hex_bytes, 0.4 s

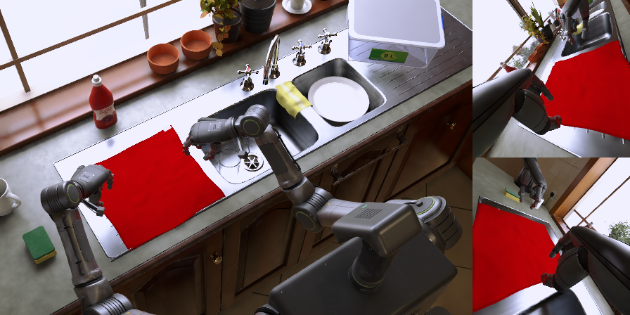R -71 1422 1048, -27 96 7, -96 -28 9, 25, tips 18 26 148, 18 86 149, 8 52 89, -12 48 79, -26 46 71. L -336 1423 896, 3 99 17, -33 17 -93, 25, tips 18 -25 148, 18 -85 149, 7 -52 88, -12 -48 78, -26 -46 71. Camera 1675, 3 81 59, 100 -4 0

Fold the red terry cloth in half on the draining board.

A5362376F93B8D053DC87800800800800800800800800800800800800800800800B23A02792794866A7DC71800800800800800800800800800800800800800800800
